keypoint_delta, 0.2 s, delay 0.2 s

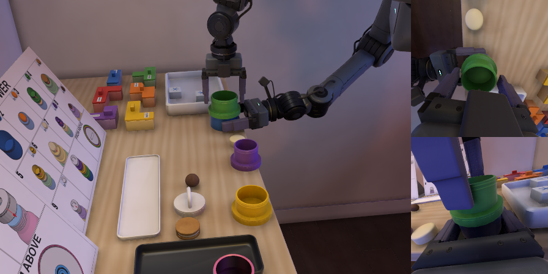R 34 537 1024, -98 9 -18, -18 0 98, 81. L 38 471 1025, 0 100 0, -100 0 3, 88. Base. Camera 557, -2 50 86, 100 3 0

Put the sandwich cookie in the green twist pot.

R500500500498500509502500492 L500471500501499494501500504 B500500500
